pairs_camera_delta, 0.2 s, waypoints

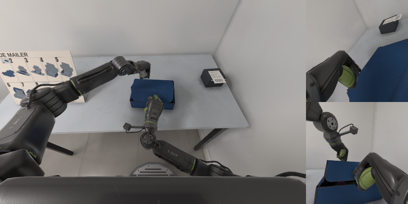R -18 -21 618, -17 -47 86, 46 -81 -36, 0, tips 21 44 80, 19 40 121, 6 43 74, -10 40 66, -22 39 60. L -30 -151 702, 20 42 89, -53 81 -26, 0, tips 21 -44 80, 18 -45 124, 6 -43 75, -10 -40 66, -23 -38 60. Base. Head 0 55. Camera 1418, 0 -57 -82

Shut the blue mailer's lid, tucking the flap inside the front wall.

R: position x=+0 y=+0 z=+1 thumb thumb_x=+0 thumb_y=+0 thumb_z=+0 index index_x=-1 index_y=+1 index_z=+1 middle middle_x=+0 middle_y=-1 middle_z=+1 ring ring_x=+0 ring_y=+0 ring_z=+0 little little_x=+0 little_y=+0 little_z=+0 | L: position x=+8 y=-11 z=+31 rotation rx=-1.1 ry=-0.5 rz=+1.0 thumb thumb_x=+0 thumb_y=-1 thumb_z=+0 index index_x=+0 index_y=-1 index_z=+0 middle middle_x=+0 middle_y=+0 middle_z=+1 ring ring_x=+0 ring_y=+0 ring_z=+0 little little_x=+0 little_y=+0 little_z=+1 | base forward=+0 left=+0 turn_left=+0.0
